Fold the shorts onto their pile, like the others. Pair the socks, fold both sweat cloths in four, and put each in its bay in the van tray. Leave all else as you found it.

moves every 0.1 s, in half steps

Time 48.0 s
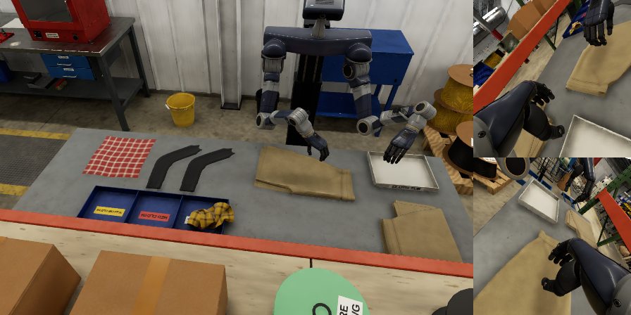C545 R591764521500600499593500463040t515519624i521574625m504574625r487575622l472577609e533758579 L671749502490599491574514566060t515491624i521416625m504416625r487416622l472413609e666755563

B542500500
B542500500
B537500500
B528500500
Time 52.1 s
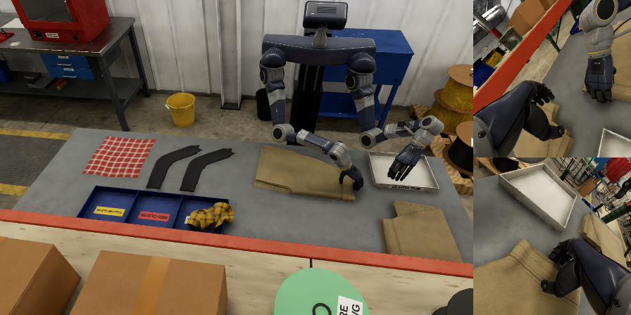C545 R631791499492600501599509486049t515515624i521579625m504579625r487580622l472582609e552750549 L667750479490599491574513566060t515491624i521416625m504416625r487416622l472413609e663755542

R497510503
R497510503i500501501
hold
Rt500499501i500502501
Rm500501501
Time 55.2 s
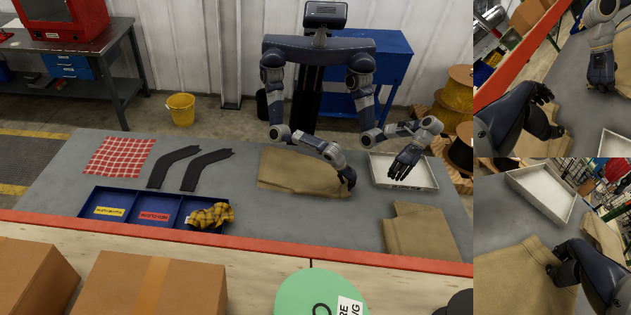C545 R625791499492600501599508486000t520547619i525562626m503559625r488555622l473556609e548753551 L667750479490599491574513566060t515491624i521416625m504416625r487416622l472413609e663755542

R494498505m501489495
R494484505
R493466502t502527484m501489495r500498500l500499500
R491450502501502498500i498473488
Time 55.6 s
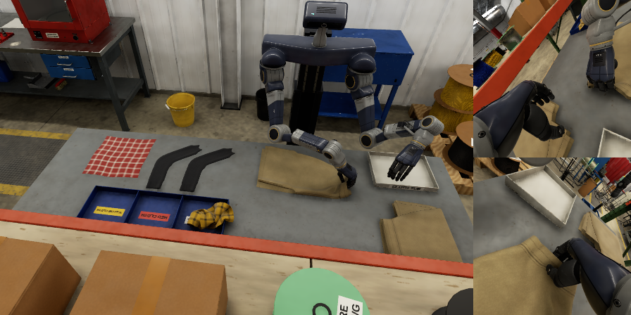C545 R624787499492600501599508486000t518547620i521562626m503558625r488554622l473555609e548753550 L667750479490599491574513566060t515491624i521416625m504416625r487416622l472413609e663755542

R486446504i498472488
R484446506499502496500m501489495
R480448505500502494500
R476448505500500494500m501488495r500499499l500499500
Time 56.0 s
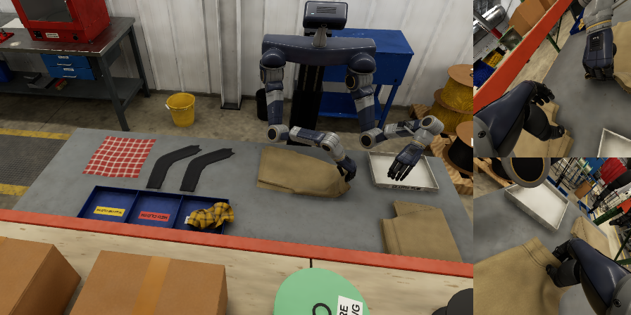C545 R621776500495600501599505484000t519547620i522562626m503558625r487553622l473555609e546752549 L667750479490599491574513566060t515491624i521416625m504416625r487416622l472413609e663755542

R474448505498500493500t502528484
R471452506498500493500i497472488r500499500
R469456508500500494500t502528483r500498500
R466458509500500492500t502528483i497471488m502488494l500499500
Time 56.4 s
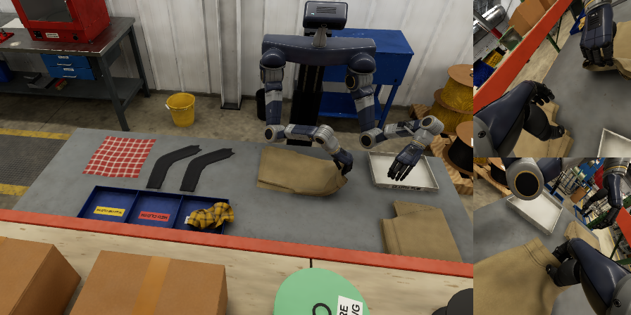C545 R615765501500600500599500485000t519547620i522563627m503558625r487553622l473554609e542752549 L667750479490599491574513566060t515491624i521416625m504416625r487416622l472413609e663755542

R462460508498502491500
R460462507498500493500t502529483i497470487m501487494
R462466508500500494500
R464470508500500494500t502529482
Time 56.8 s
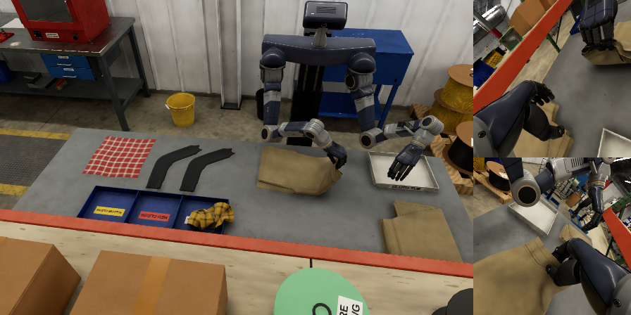C545 R607757502506600499598493484000t519547621i523562627m503558626r487551622l473553609e538753551 L667750479490599491574513566060t515491624i521416625m504416625r487416622l472413609e663755542

R471478508499500496500r500499500l500499500
R479486506501500496500
R490492505
R495496503500500500500
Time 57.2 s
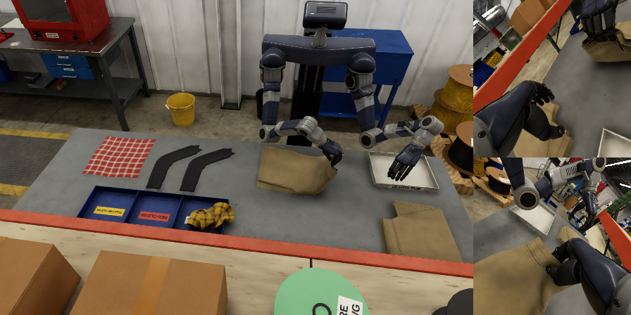C545 R603754503510600499598490484000t519547621i523563627m503557626r487551622l473552609e536754551 L667750479490599491574513566060t515491624i521416625m504416625r487416622l472413609e663755542

hold
hold
R497496503
R486488506499500498500
R472480509498500493500
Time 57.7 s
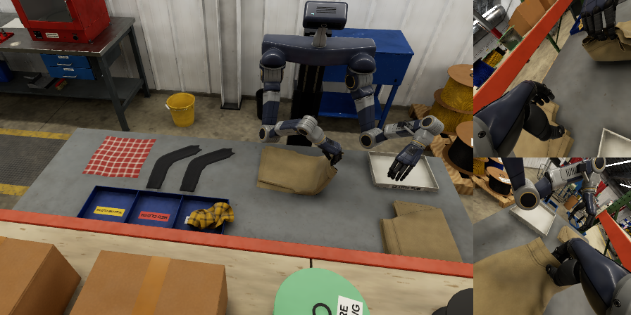C545 R602753503510600499598490484000t519547621i523563627m503557626r487551622l473552609e536754551 L667750479490599491574513566060t515491624i521416625m504416625r487416622l472413609e663755542

R458472509498500491500t502529482
R447468512498500491500
R442470512499500489500
R440474512499500489500
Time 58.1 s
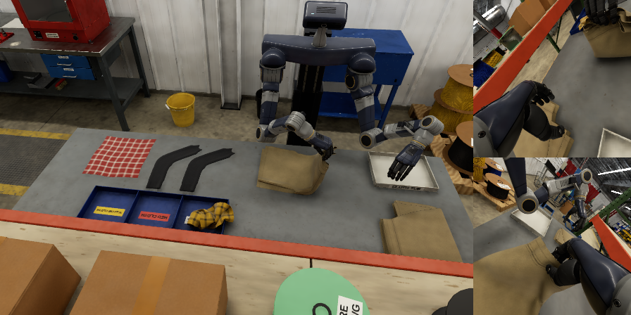C545 R591747505517598497597483484000t519547621i523563627m503557626r487551622l473552609e531756554 L667750479490599491574513566060t515491624i521416625m504416625r487416622l472413609e663755542

R442478512498500491500
R444484513498500491500
R442488512498500491500
R443492510498500491500
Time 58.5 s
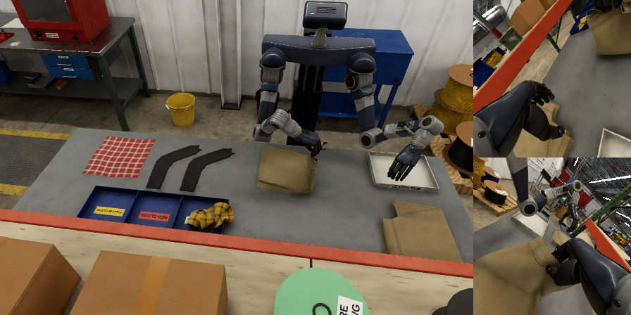C545 R579743507524597495596475484000t519547621i523563627m503557626r487551622l473552609e527758558 L667750479490599491574513566060t515491624i521416625m504416625r487416622l472413609e663755542

R443496510498500491500e463506520
R440500512500500492500e449502525
R438504511500500492500t502529482e450502529
R440510512499500489500e455504533
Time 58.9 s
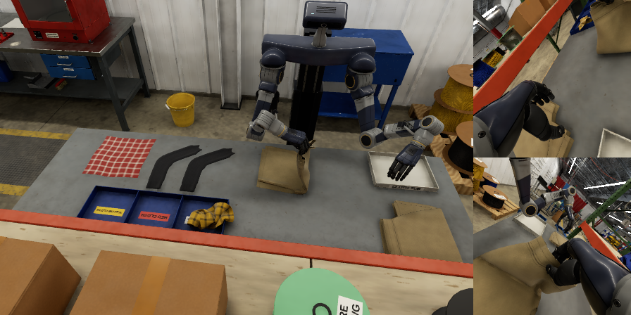C545 R568743509530595495594470484000t519547621i523563627m503557626r487551622l473552609e518759563 L667750479490599491574513566060t515491624i521416625m504416625r487416622l472413609e663755542

R440514512499500489500r500499500e465506534
R439518509498500491500e467504534
R441520510498500491500e465500536
R443522510500500492500e472502533
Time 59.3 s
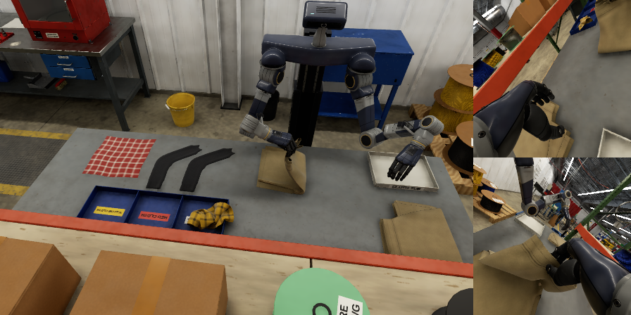C545 R553747511538592493591461485000t519547621i523563627m503557626r487550622l473552609e510760572 L667750479490599491574513566060t515491624i521416625m504416625r487416622l472413609e663755542

R445522511500500494500e474500532
R447522512498500493500e470498533
R449524510498500493500e473498530
R452526509500500494500e476496526
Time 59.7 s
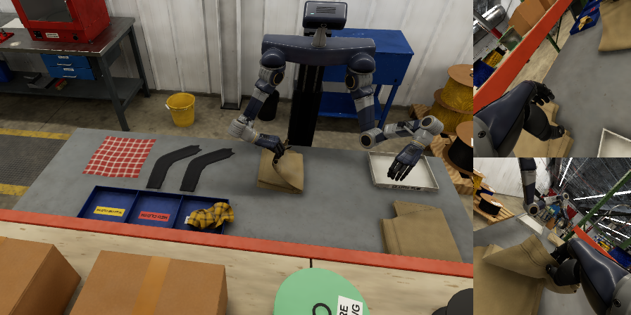C545 R541753513543590492589456485000t519547620i523563627m503557626r487550622l473552609e504760580 L667750479490599491574513566060t515491624i521416625m504416625r487416622l472413609e663755542

R452528509500498494500e478494525
R451532511500498494500e478494525
R453538511500500494500e480496525
R455540510500500494500e480494525
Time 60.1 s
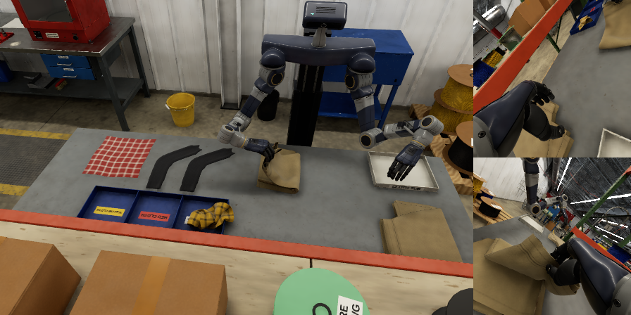C545 R531760515548587492586451486000t519548620i523563627m503557626r487550622l473552609e500760586 L667750479490599491574513566060t515491624i521416625m504416625r487416622l472413609e663755542

R455538510499500496500e481490522
R458538509499500498500e488492513
R462542508499500498500e496498507
R469546508e491496510
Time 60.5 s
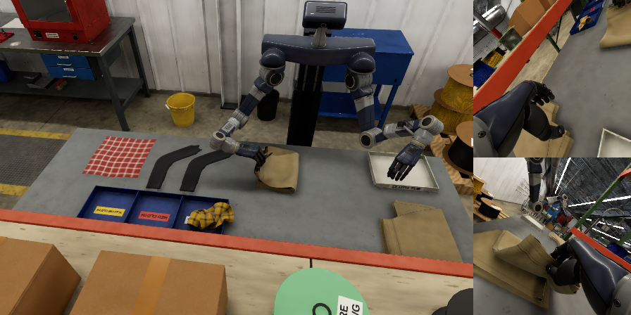C545 R522769516551586491584448486000t519548620i523563627m503557626r487550622l473552609e498758589 L667750479490599491574513566060t515491624i521416625m504416625r487416622l472413609e663755542

R471548508501500498500e484492512
R472550509e488494507
R477546506e496496501
R482538503500500500500
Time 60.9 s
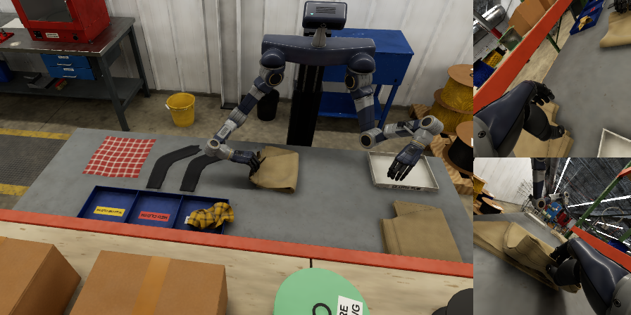C545 R516781518552585492584447486000t519548620i523563627m503557626r487550622l473552609e495757591 L667750479490599491574513566060t515491624i521416625m504416625r487416622l472413609e663755542

R486530504
R491522504
R497510503
hold
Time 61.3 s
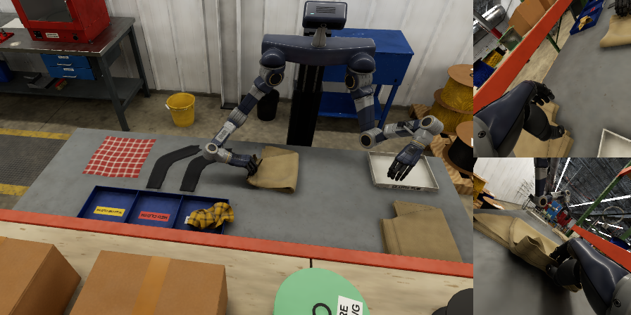C545 R514786518552585492584447486000t519548620i523563627m503557626r487550622l473552609e495757591 L667750479490599491574513566060t515491624i521416625m504416625r487416622l472413609e663755542

hold
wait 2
R502498501498500499500
hold
hold
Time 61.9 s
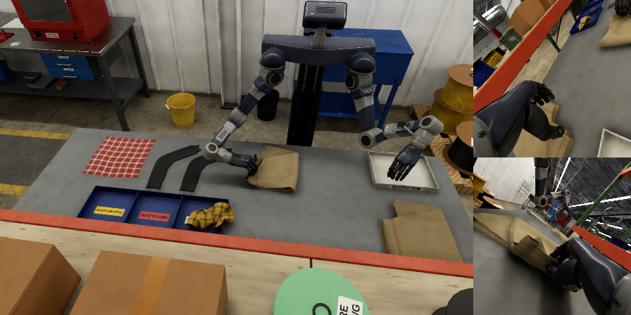C545 R514786518552585491584447486000t519548620i523563627m503557626r487550622l473552609e496757591 L667750479490599491574513566060t515491624i521416625m504416625r487416622l472413609e663755542

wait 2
R499498502501500502500t501526485i497471488m502488494r500501500l500501500
R498498501502500507500t499511495i497481493m502494497r500505500l499505500
R496496501503500511500t497486503i499500498m501507499r500518501l498514501
R495496503502500515500t496487503i500497498m500503499r500508500l500508500
